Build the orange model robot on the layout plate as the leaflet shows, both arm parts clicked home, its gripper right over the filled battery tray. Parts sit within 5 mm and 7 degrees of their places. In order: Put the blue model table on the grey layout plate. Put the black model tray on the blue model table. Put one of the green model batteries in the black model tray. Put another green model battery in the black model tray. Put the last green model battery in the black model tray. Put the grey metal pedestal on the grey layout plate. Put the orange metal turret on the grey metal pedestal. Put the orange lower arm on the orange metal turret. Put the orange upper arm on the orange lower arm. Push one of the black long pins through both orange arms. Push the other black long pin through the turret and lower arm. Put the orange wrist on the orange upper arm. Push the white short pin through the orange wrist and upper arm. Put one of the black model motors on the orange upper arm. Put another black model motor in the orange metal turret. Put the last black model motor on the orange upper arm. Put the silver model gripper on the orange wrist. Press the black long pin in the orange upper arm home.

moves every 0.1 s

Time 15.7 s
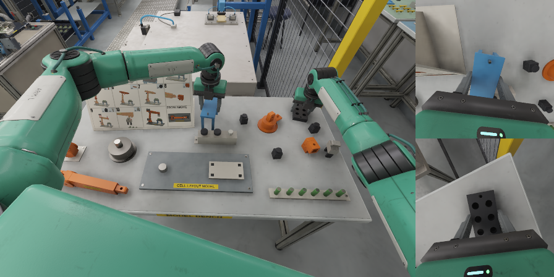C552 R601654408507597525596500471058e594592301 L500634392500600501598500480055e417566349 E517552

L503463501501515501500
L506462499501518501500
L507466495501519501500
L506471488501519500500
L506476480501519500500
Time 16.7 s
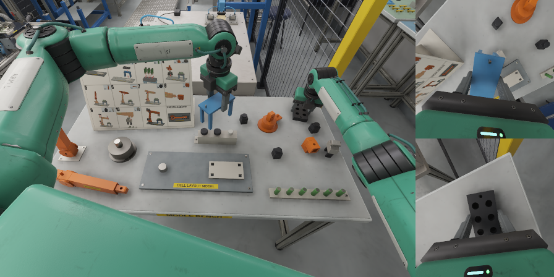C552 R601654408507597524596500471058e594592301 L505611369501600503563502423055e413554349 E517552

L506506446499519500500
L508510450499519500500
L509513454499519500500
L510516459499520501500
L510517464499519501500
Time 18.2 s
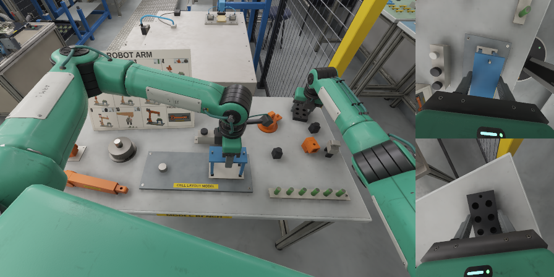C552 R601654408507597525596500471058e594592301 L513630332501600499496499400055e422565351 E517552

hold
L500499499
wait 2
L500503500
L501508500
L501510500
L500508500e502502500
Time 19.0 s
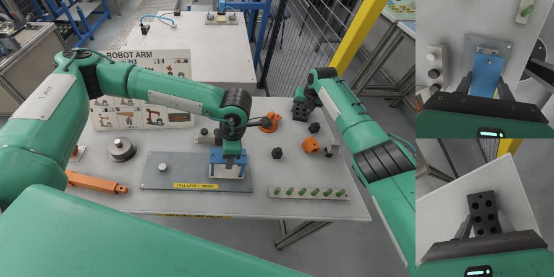C552 R601654408507597525596500471058e594592301 L513633332501600499496499400055e423567350 E517552

L500505499
L500503499
L500502499501500500500
hold
hold
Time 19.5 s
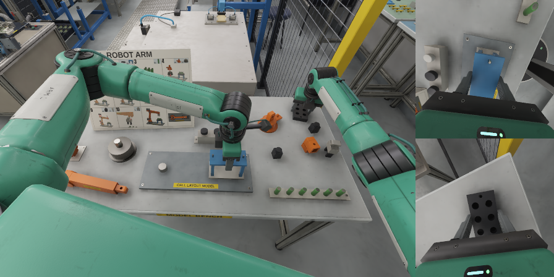C552 R601653408507597525596500471058e594592301 L514635332501600500497500400055e423567350 E517552

hold
L500499499500500500519
hold
hold
hold
R500494497500501499500 L499494499
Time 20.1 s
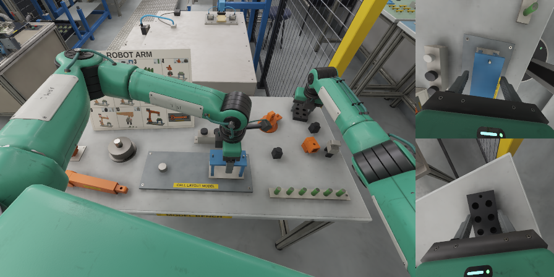C552 R601653408507597525596500471058e594592301 L514635332501600499497499400074e423567350 E517552

R499485496500503499500 L499486499
R495476490500506499500 L498475498500497500500
R489469480499510499500 L495466498498492500500
R481468469499513498500 L489463499497487500500
R475469463499514498500 L480466502496485500500
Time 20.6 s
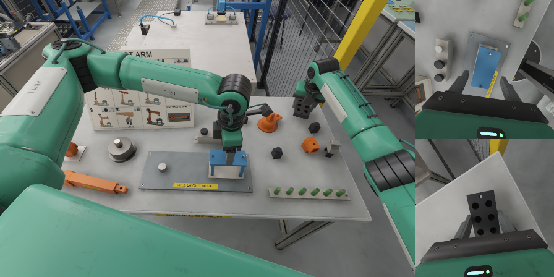C552 R596641400513596523591497458058e601596295 L511621332501600497507497400074e419561350 E517552

R471472460499515498500 L470473505496484500500
R468474461499515499500e506509491 L460480508497484500500
R465477463499515499500 L453487511498484500500
R464477465499516499500 L449492512499485500500
R461479467499517500500e492505501 L448494513500485499500e445496473
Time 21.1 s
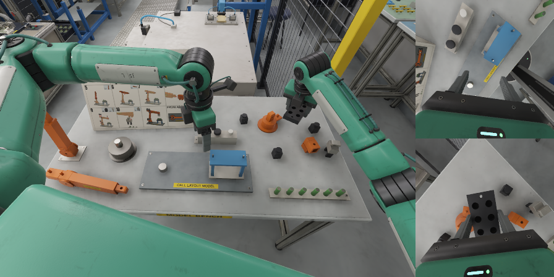C552 R580628381522596517576495435058e605602290 L490612338503600493536492407074e395557343 E517552

R458480471500518501500e486502507 L450492515502485498500e447494470
R456484473500519502500e486497510 L451491517504485498500
R453488473500519502500e493486512 L453491517505485499500
R453491471500518502500e501475514 L453493515505485500500
R453494468500518502500e502472514 L452496511503485502500
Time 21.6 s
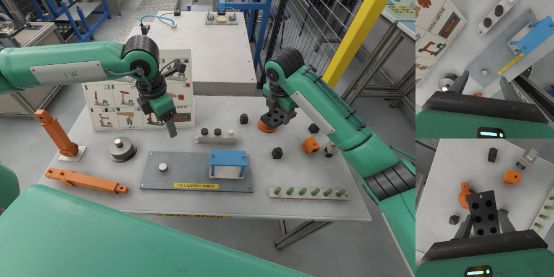C552 R557621367524596511550497414058e602598295 L464608347507600501560496420074e370554325 E517552

R454495465500518502500e498473514 L456499507500487503500
R454495463500517501500e494475514 L464502504499490504500
R455496463500517501500e489478515 L473503502499492504500
R457496464500517501500e486480515 L481502501499495504500
R459496464500516501500e484478515 L488500500499497502500
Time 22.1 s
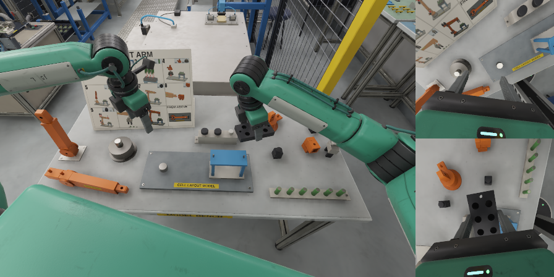C552 R533619348526597504521499402058e599585302 L446609350501600501573500432074e359554313 E517552

R460498465501515501500e483475515 L493499499499498501500
R464500468501514501500e483474514 L496499499
R470501473500512500500e483473513
R478503480499509500500e485479510
R487506487500505501500e492489505
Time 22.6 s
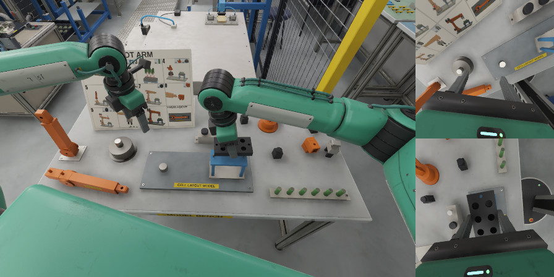C552 R516620334526596499498500400058e591573309 L444610350501600500574499433074e359554312 E517552

R494507493500503501500e497494502
R499505496e498492502
R500503498e499490502
R500502499e499490502 L500499498
Re500493501
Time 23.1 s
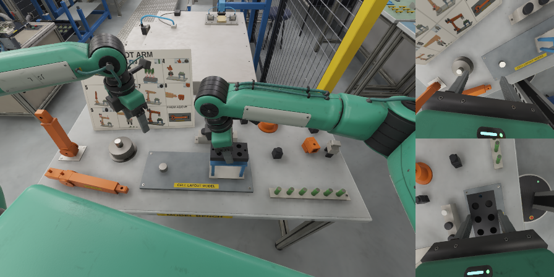C552 R514623332526597499495500400058e590568310 L444610350501600500574500433074e358554312 E517552

hold
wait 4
R501499499
hold
hold
R502504499
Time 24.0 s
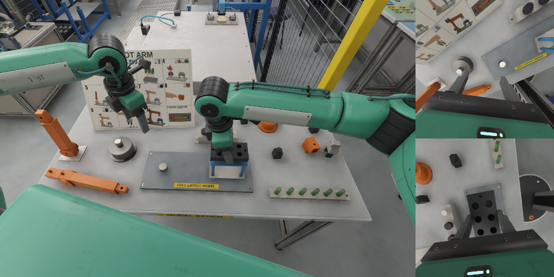C552 R514623332526597499496500400058e590568310 L444610350501600500574500433074e358554312 E517552

R502508500
R502510500
R501508500
R500506499501500500500
R500504498
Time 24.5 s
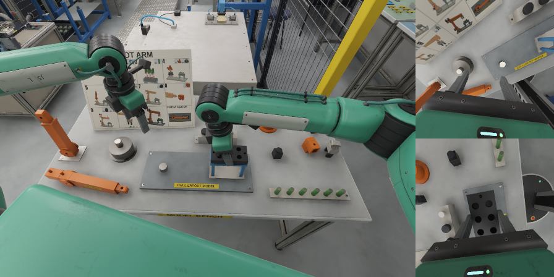C552 R514628333526597499496500400058e590570309 L444610350501600500574500433074e358554312 E517552

R500502498
hold
hold
R501501499
R501502499
R501502499
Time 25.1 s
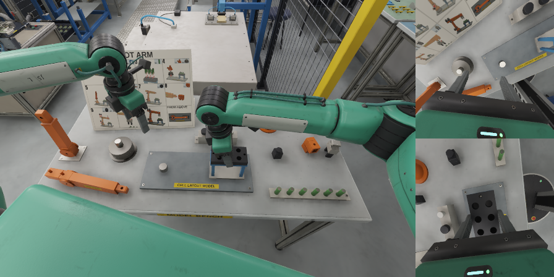C552 R515629333526597499496500400058e590571309 L444610350501600500574500433074e358554312 E517552

R501501499500500500518
hold
R501501499
hold
R500498498
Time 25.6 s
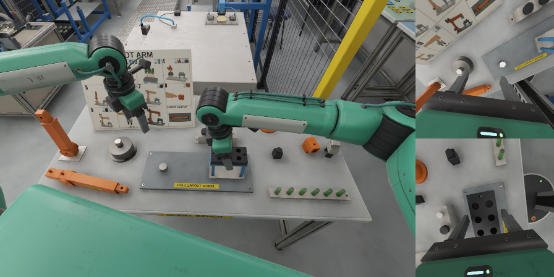C552 R515630333526597499496500400076e590572309 L444610350501600500574500433074e358554312 E517552

R498491498
R497484499
R502483499499500501500e502489501
R510486499e508481500 L502499498
R525486500498500501500e522475495 L510499495
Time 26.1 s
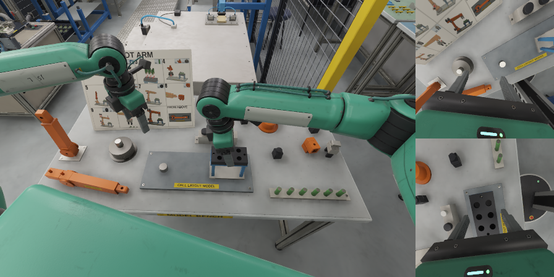C552 R516623333525597498496499400076e592566309 L444610350501600500574499433074e359554312 E517552

R537486501498500502500e532480489 L521500491
R547485502498500502500 L534502487500499501500
R552486502498500501500 L544504484500499501460
R553486503498500501500 L549504483500499501460
R552486503498500501500 L551503482500499500463
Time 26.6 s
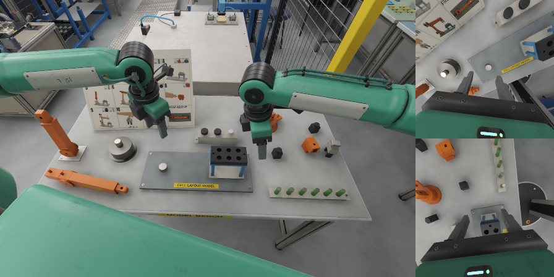C552 R539616334522597495496496400076e612559300 L462611343499600500575501434042e371555326 E517552

R551486505 L552502481500498500500e546501537
R551485507499500501500 L553502480499498500500e552499536
R550486510500500502500e530491474 L553502480499498500500
R550489513501500503500e527492475 L552502480500498500500
R548494514502500504500 L551503480500497501500
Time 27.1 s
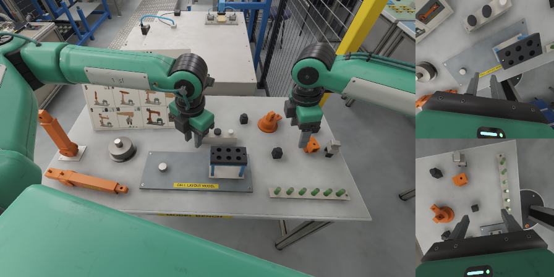C552 R566609340519598494496495400076e629554286 L489613333498600499578501437027e398555344 E517552

R546499511503500504500 L551505479499497501500
R540499509503501504500 L552504481500497500500
R532499506503501504500 L552504482500497500500
R523499504503500503500 L552505482500497500500
R516499502 L551506482500498500500
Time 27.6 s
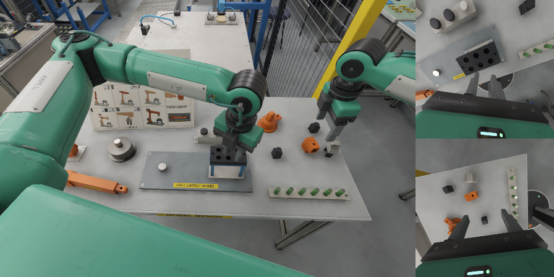C552 R585609344511599499496499400076e639556274 L517616324496600498581502442027e430558352 E517552

R509499500501500501500 L552507483501498500500
R505499499 L552511483502497500500
R502499499 L548518484502497499500
L542525486502497498500
L535532489501495498500
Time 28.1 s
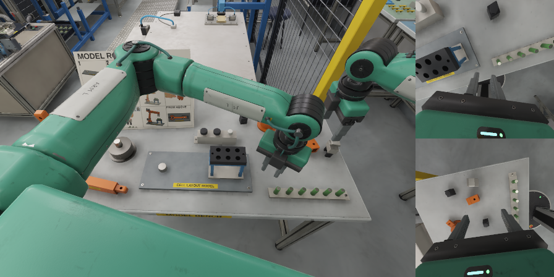C552 R588609345510599500496500400076e640556272 L543624315496600500584504446027e459563350 E517552

L529535490500494497500
L519530494500496497500
L509521497500500497500
L502510499500504498500
L499503499500509499500
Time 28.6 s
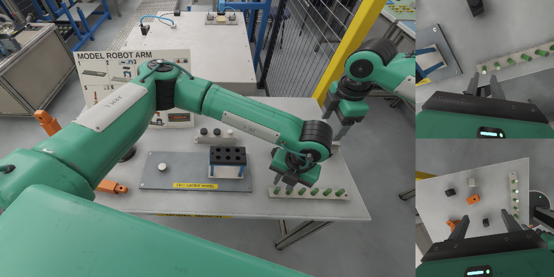C552 R588609345510599500496500400076e640556272 L553638312499600500586500449027e468572347 E517552

L498500499500511499500
L498500499500511499500
L498499500500511500500
L498499500500510500500
L499500499500510500500
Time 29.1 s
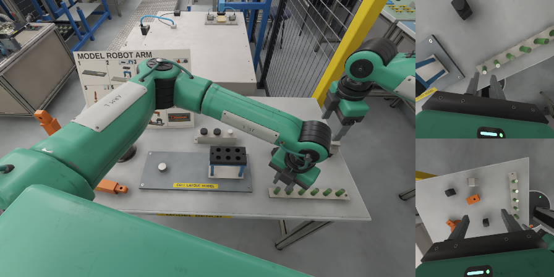C552 R588609345510599500496500400076e640556272 L553638312500600500574500433027e467571347 E517552

L499500499500510500500
L499499499500509500500
L499499499500509500500
L499500499500509500500
L499500499500509500500
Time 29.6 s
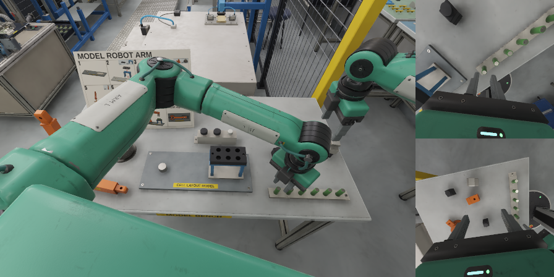C552 R588609345510599500496500400076e640556272 L553638312500600500561500421027e468570347 E517552

L499499499500508500500
L499499499500508500500
L499499499500508499500
L499500499500507499500
L499500499500507500500
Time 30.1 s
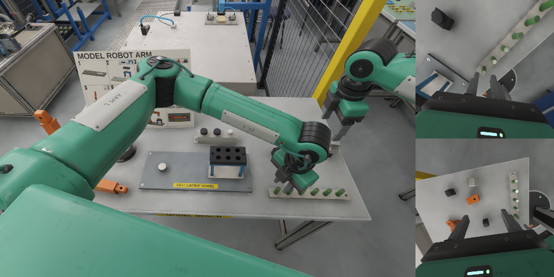C552 R588609345510599500496500400076e640556272 L553638312500600500549500413027e468570347 E517552

L499499500500507500500
L499499500501507500500
L498499499501506500500
L499499499500506500500
L499499499500506500500
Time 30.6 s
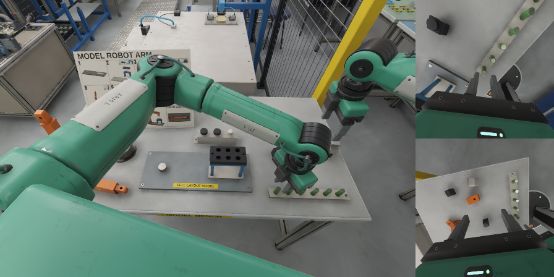C552 R588609345510599500496500400076e640556272 L553638312500600500537500407027e468569347 E517552

L499500499500505500500
L499500499500505500500
L499499499500505500500
L499499499500505500500
L499499499500505499500
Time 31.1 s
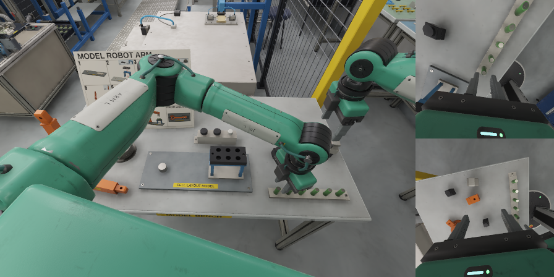C552 R588609345510599500496500400076e640556272 L553639312500600500528500404027e468568347 E517552

L499500500500504499500
L498499500500504500500
L498499500500503500500
L499501499500502500500
L499503499
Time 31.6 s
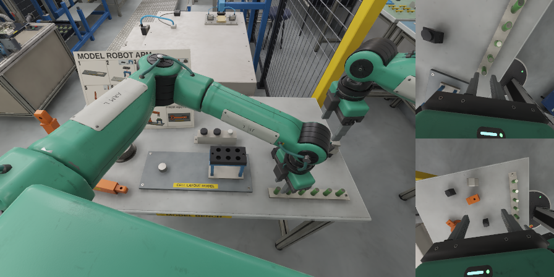C552 R588609345510599500496500400076e640556272 L553639312500600500522500402027e468568347 E517552

hold
hold
L499500499
hold
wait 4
R497499500 L498499500
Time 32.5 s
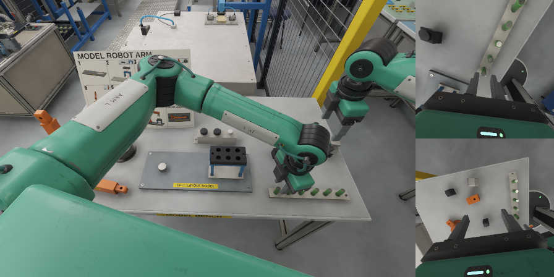C552 R588609345510599500496500400076e640556272 L553640312500600500522500402027e468569347 E517552

hold
L498499500
hold
hold
L499507500
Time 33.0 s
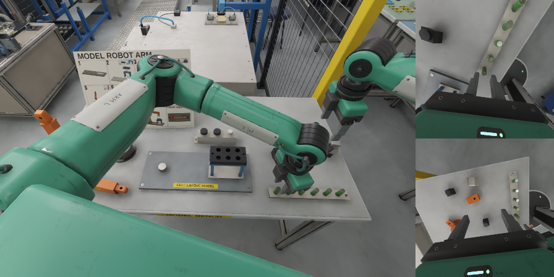C552 R588609345510599500496500400076e640556272 L553640312500600500522500402027e468569347 E517552

L500515500
R498499499 L500517500
L499514500
L499509500
L498505500
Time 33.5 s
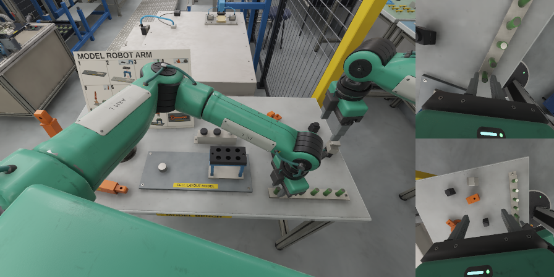C552 R588609345510599500496500400076e640556272 L553647313500600500522500402027e468573346 E517552

L498502499
hold
hold
L499499499500500500473
hold
hold
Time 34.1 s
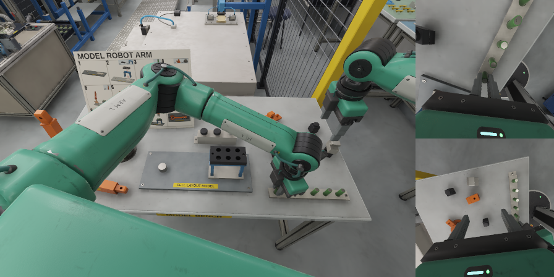C552 R588609345510599500496500400076e640556272 L553648312500600500522500402013e468573346 E517552

hold
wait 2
L499491500
L499480501
L495468503
L489460505
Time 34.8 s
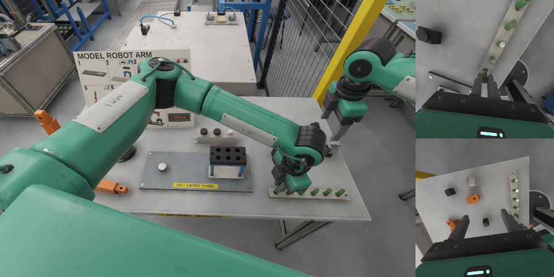C552 R588609345510599500496500400076e640556272 L552641313500600500522500402013e467569347 E517552

L480457508
L473457512
L468460515
L465463516
L463467517
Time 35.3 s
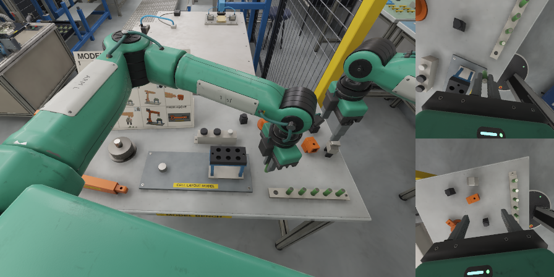C552 R588609345510599500496500400076e640556272 L538619320500600500522500402013e451556352 E517552

L460472518
L457480519
L455487520
L457496520
L460503519
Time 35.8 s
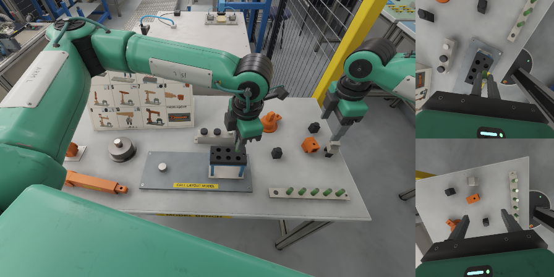C552 R588609345510599500496500400076e640556272 L517610331501600500522500402013e426552352 E517552

L467508516
L476509511
L486510506
L494509503
R500499499 L498507501
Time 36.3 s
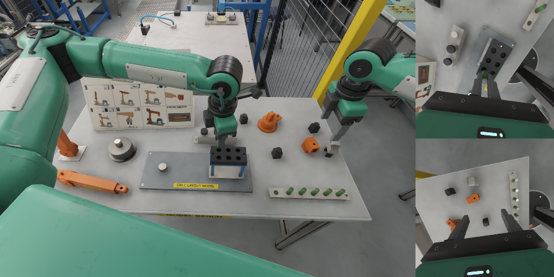C552 R588609345510599500496500400076e640556272 L506615336500600500522500402013e414555350 E517552

L499504500
L499501499
hold
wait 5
L500500499
hold
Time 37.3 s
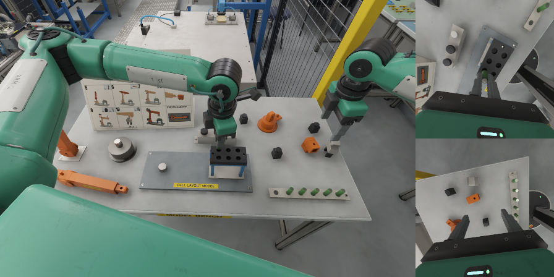C552 R588609345510599500496500400076e640556272 L506616337500600500522500402013e414555350 E517552

hold
hold
L500503499
L500507499
L499509500
L499508500
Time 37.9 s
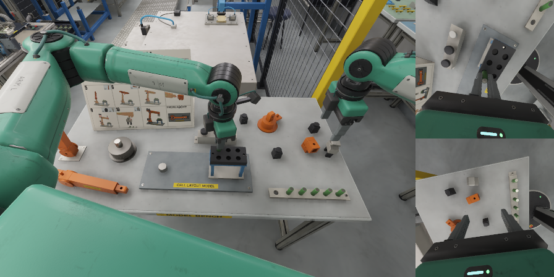C552 R588609345510599500496500400076e640556272 L506619337500600500522500402013e414557350 E517552

L499506499
L500504498
L500501499
L500500500
hold
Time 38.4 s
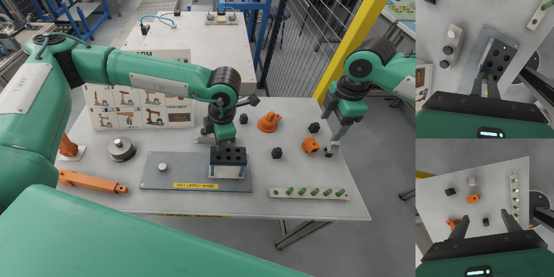C552 R588609345510599500496500400076e640556272 L506621337500600500522500402013e414558350 E517552

hold
L499499499
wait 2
L499502499
L499504499
hold
L500501499500500500514
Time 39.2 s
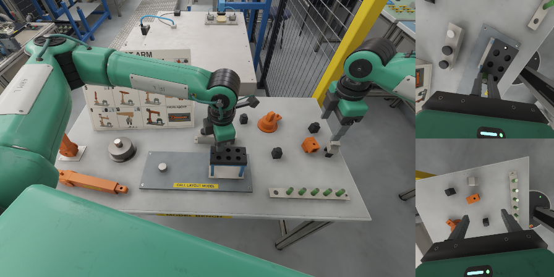C552 R588609345510599500496500400076e640556272 L506622337500600500522500402013e414559350 E517552

L500500498500500500507
hold
L499500499
R498500498500500500460 L499498499
R494504491499498501460 L499490499
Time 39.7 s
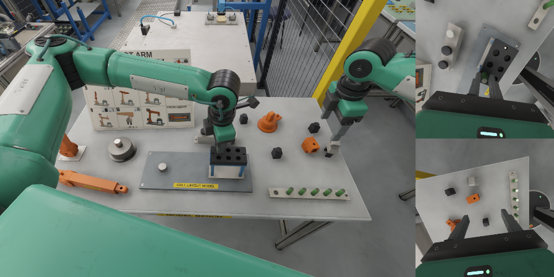C552 R588609345510599499496500400072e640556272 L506623337500600500522500402020e414559350 E517552

R488509483498495502460e503503497 L499483499e500488499
R481515474497493503476e502507496 L498482499501497499500
R475520468498491504500e502511496 L496486499501493498500
R471526464500491504500e504516492 L487488500500489498500
R469528463502492503500e504518492 L477487503500485497500
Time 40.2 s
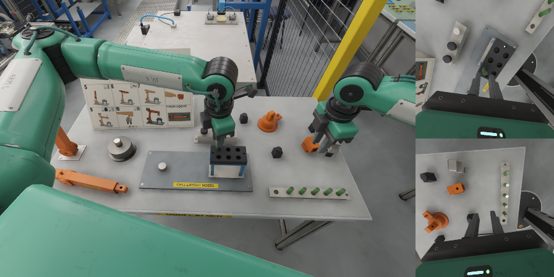C552 R577619331505600498509497400026e642561269 L503615337502600500531500405020e410554349 E517552

R470528462503493503500e503517492 L464487507500482496500
R473531463501494503500e502518494 L454491508500481497500
R478528469500495502500 L448491510500482498500
R483525475500495502500 L446494510499482499500
R490520484 L445497511498482499500
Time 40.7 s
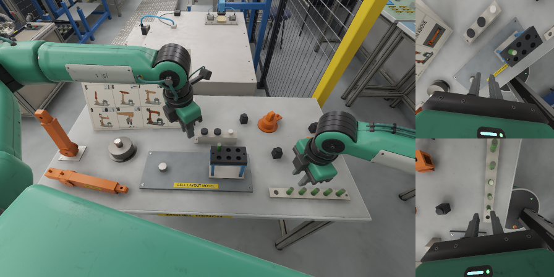C552 R564634314501600501520500402026e643570266 L480610342507600502561497421020e383554336 E517552

R495515491499498501500 L446499512499481501500e454500465
R498510496 L447500512499481502500e462498466
R500506498 L450499512498483503500e469498469
L455498510498485503500
R500500499 L461498507499487504500
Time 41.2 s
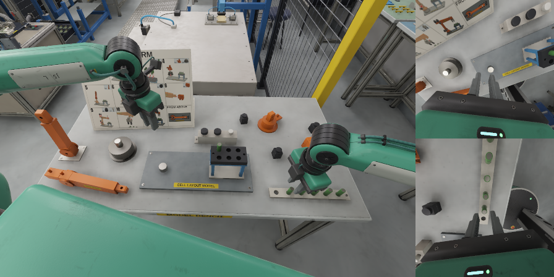C552 R563640312500600500522500402026e643573266 L453610349504600500583497444020e363553318 E517552

L472498504500491503500
L481498502500494502500
L490498500500497502500
L495499500500498501500
hold
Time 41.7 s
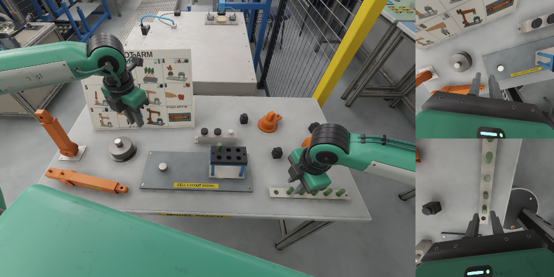C552 R563640312500600500522500402026e643573266 L443609350500600500589500454020e358554312 E517552

hold
hold
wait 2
R502500499 L501499498
hold
hold
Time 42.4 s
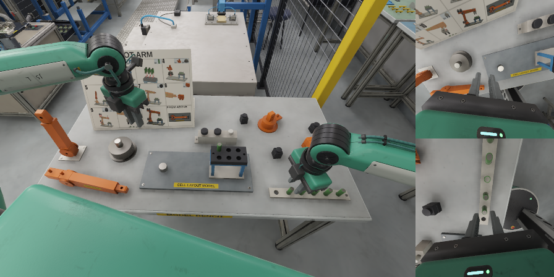C552 R564640312500600500522500402026e643573266 L443609350500600500589500454020e358554312 E517552

L501499499
hold
R500501499
R500508499
R500515499
R500517499
